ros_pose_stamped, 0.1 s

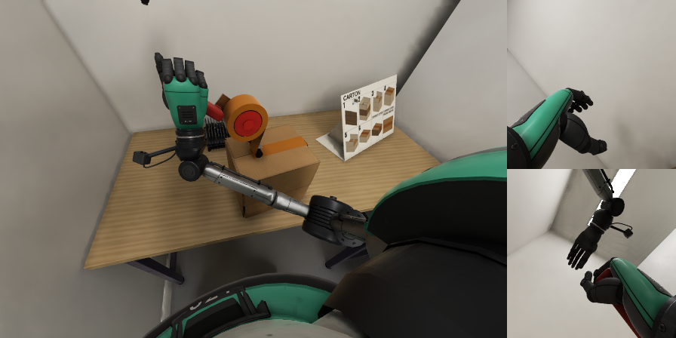R 510 -33 1282, 90 -12 41, -43 -13 89, 0, tips 37 64 102, 20 35 73, 6 33 73, -9 34 70, -23 38 54. L 550 -28 1409, 77 -2 -64, -63 20 -75, 75, tips 15 -2 125, 21 -92 125, 4 -92 125, -13 -93 122, -28 -94 107. Base. Camera 85 -31 1408, 59 -26 -76, -39 -92 1
right_pose: {position: {x: 0.5095, y: -0.0329, z: 1.2818}, orientation: {x: 0.439, y: 0.316, z: 0.609, w: 0.580}}
right_gripper: {position: 0.0000}
right_thumb: {thumb_x: 0.0374, thumb_y: 0.0642, thumb_z: 0.1020}
right_index: {index_x: 0.0195, index_y: 0.0347, index_z: 0.0729}
right_middle: {middle_x: 0.0056, middle_y: 0.0333, middle_z: 0.0727}
right_ring: {ring_x: -0.0095, ring_y: 0.0344, ring_z: 0.0699}
right_little: {little_x: -0.0232, little_y: 0.0377, little_z: 0.0540}
left_pose: {position: {x: 0.5504, y: -0.0283, z: 1.4093}, orientation: {x: -0.571, y: 0.704, z: -0.277, w: 0.320}}
left_gripper: {position: 0.0751}
left_thumb: {thumb_x: 0.0152, thumb_y: -0.0020, thumb_z: 0.1248}
left_index: {index_x: 0.0212, index_y: -0.0922, index_z: 0.1252}
left_middle: {middle_x: 0.0041, middle_y: -0.0919, middle_z: 0.1253}
left_ring: {ring_x: -0.0125, ring_y: -0.0926, ring_z: 0.1216}
left_little: {little_x: -0.0276, little_y: -0.0940, little_z: 0.1074}
base: {forward: 0.0000, left: 0.0000, turn_left: 0.000}

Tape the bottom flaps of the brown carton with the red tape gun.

right_pose: {position: {x: 0.5106, y: -0.0101, z: 1.2685}, orientation: {x: 0.430, y: 0.327, z: 0.607, w: 0.583}}
right_thumb: {thumb_x: 0.0339, thumb_y: 0.0738, thumb_z: 0.0962}
right_index: {index_x: 0.0207, index_y: 0.0424, index_z: 0.0516}
right_middle: {middle_x: 0.0044, middle_y: 0.0412, middle_z: 0.0537}
right_ring: {ring_x: -0.0085, ring_y: 0.0414, ring_z: 0.0459}
right_little: {little_x: -0.0218, little_y: 0.0379, little_z: 0.0537}
left_pose: {position: {x: 0.5510, y: -0.0282, z: 1.4089}, orientation: {x: -0.571, y: 0.704, z: -0.277, w: 0.320}}
left_gripper: {position: 0.0750}
left_thumb: {thumb_x: 0.0150, thumb_y: -0.0023, thumb_z: 0.1243}
left_index: {index_x: 0.0213, index_y: -0.0920, index_z: 0.1252}
left_middle: {middle_x: 0.0041, middle_y: -0.0917, middle_z: 0.1252}
left_ring: {ring_x: -0.0125, ring_y: -0.0921, ring_z: 0.1209}
left_little: {little_x: -0.0276, little_y: -0.0935, little_z: 0.1076}
base: {forward: -0.0001, left: 0.0000, turn_left: 0.000}
